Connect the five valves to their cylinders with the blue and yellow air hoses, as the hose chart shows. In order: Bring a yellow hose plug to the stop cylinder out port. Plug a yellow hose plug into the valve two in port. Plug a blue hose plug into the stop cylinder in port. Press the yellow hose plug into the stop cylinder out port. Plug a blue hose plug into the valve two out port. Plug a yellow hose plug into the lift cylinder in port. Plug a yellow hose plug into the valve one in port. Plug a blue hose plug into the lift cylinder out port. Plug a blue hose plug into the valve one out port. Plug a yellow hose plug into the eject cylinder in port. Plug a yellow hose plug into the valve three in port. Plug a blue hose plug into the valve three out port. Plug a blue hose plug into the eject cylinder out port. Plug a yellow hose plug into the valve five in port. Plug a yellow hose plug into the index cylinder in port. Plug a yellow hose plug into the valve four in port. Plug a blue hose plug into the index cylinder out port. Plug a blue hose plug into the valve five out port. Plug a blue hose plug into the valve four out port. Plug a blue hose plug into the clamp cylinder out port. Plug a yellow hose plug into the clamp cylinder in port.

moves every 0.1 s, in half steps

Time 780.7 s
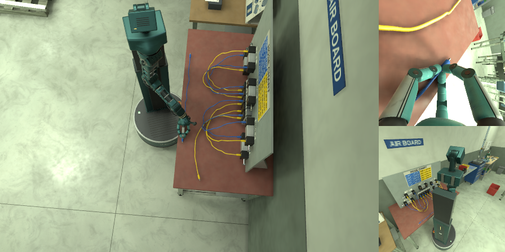C572 R505999396496564423412462473005t500490653i509505652m490506653e449957475

R498504499t500501499i496498500m506497499
Ri496498500m502499499
Rt500504498i499499499m504498497
Rt500509496i493496495m510494494
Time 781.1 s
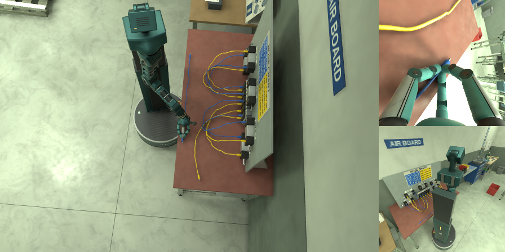C572 R505999395497564423412462473004t500490653i508505653m490506654e449957476

hold
R500504500502500501500
hold
hold
R500498500
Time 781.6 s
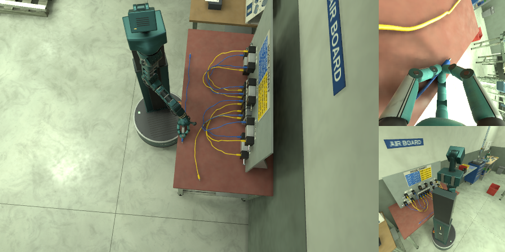C572 R505999395496564423412462473003t500491653i508504652m491505653e449957475

R500494500
R500490500
R500486500
hold
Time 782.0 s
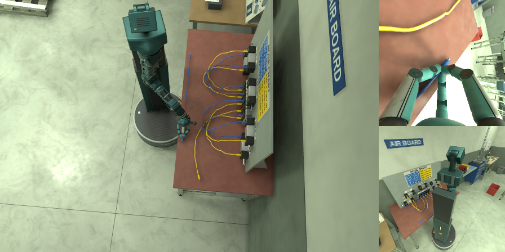C572 R505999396496564424412462472001t500490653i506503651m491505653e448956476

hold
hold
hold
hold
R503490499500498500500
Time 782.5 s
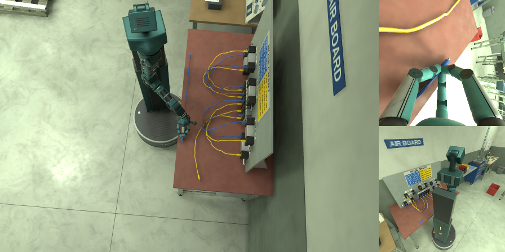C572 R505999396496564424412462472001t500490653i506503651m491505653e448956476

R506480502500496500500
R510466506498492499500
R518452509497488501500
R522440515497484501500
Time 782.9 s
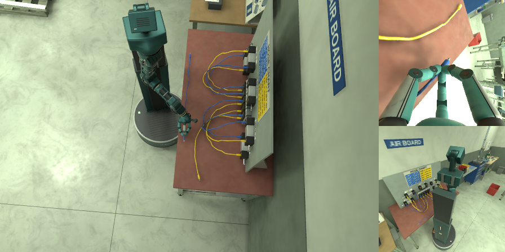C572 R507999397501564423413462468001t500490653i506503651m491505653e446956478

R525436518498480499500
R527438519496478499500
R529442518496478500500
R533446519496476500500
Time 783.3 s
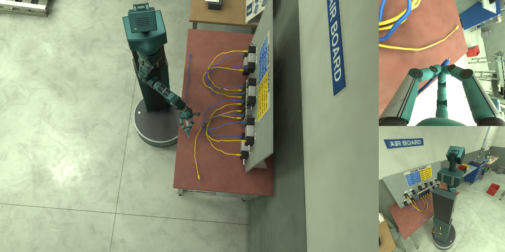C572 R514999401514561422420461454001t500490653i506503651m491505653e442955480

R536450523496474499500
R537452525496472499500
R540450529496468499500
R543452532496466499500
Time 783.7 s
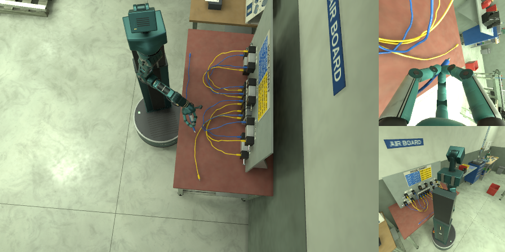C572 R523996407531559426431460439001t500490653i506503651m491505653e441955480

R544456535496466499500
R548462536497466497500
R550468537499466497500
R551478535498466499500
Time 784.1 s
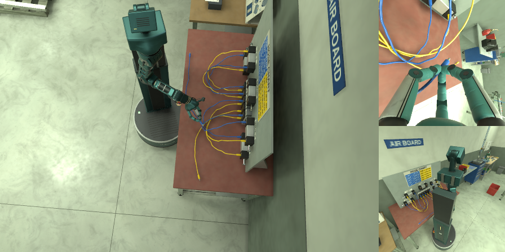C572 R533988415549557434448459425001t500490653i506503651m491505653e442955479

R551486533496466499500
R553494534497468497500
R553498536499468497500
R552500538499468497500
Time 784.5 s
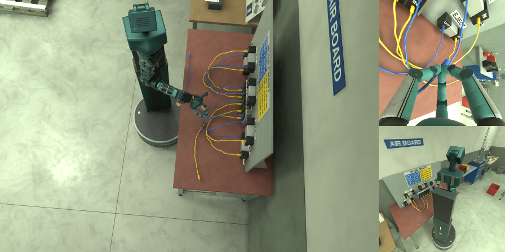C572 R545987423565555447466458416001t500490653i505503651m491505653e445956475

R552500538498468499500
R554500536498466499500
R556500537501466498500
R558502538501468498500
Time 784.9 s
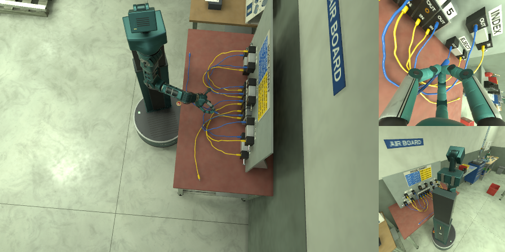C572 R555987431575554461484458411001t500490653i505503651m491505653e452957470

R560504539501468498500
R555504535500470500500
R546504531500474500500
R532502521500480500500
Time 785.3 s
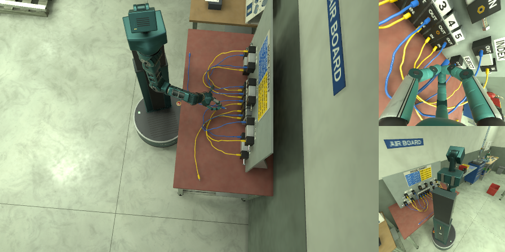C572 R568988439582553479504457410001t500490653i505503651m491505653e461957465

R520502514503488499500
R510500506
R501500503500498500500
hold
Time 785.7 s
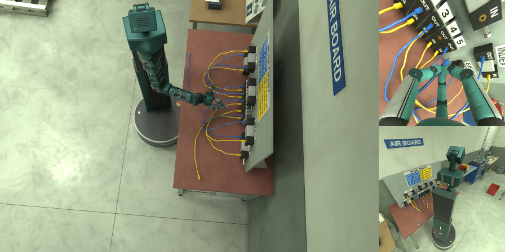C572 R570988441583553482508458410001t500490653i505503651m491505653e464957464

hold
hold
R506504500502498501500
R516510502501496503500
R528516505500494504500
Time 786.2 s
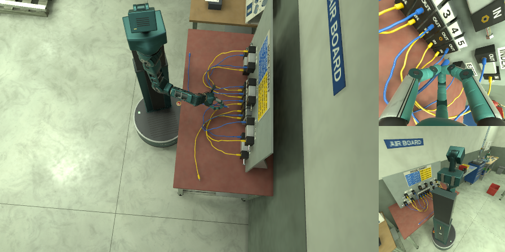C572 R571989441583554484509458410001t500490653i505503651m491505653e465957463

R540524507500492504500
R548528508500490504500
R550530509500490504500
R546530508500490504500
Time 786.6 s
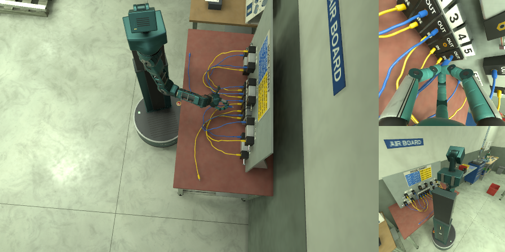C572 R582995443582556490517459411001t500490653i505503651m491505653e475955460

R543530506502490505500
R536528506500492504500
R533528504501496503500
R529528503501498503500
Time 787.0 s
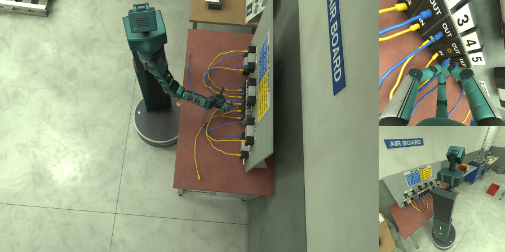C572 R589999444581559494522460411001t500490653i505503651m491505653e485953456

R526524499
R522520500500498500500
R515518500
R509510499
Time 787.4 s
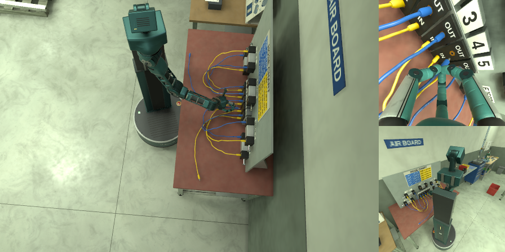C572 R594999444581559495523460411001t500490653i505503651m491505653e490950455

R504506500
hold
hold
hold
R506498500499498502500
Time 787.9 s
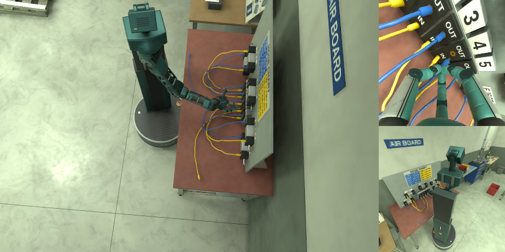C572 R594999444581559495523460411001t500490653i505503651m491505653e491950454

R513496499
R516494498500496504500
R513496499500496504500
R513498499
